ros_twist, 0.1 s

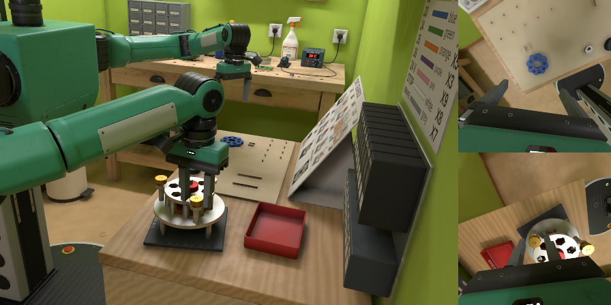R 588 -259 117, 0 0 -100, -98 21 0, 39. L 534 321 157, 0 0 -100, -64 -77 0, 110. Camera 766 -878 503, -17 90 -41, 98 21 6

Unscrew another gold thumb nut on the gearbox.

right_twist: {linear: {x: 0.000, y: 0.001, z: -0.003}, angular: {x: 0.00, y: -0.01, z: -1.20}}
right_gripper: {position: 0.039}
left_twist: {linear: {x: 0.000, y: 0.000, z: 0.000}, angular: {x: 0.00, y: 0.00, z: 0.00}}
left_gripper: {position: 0.110}
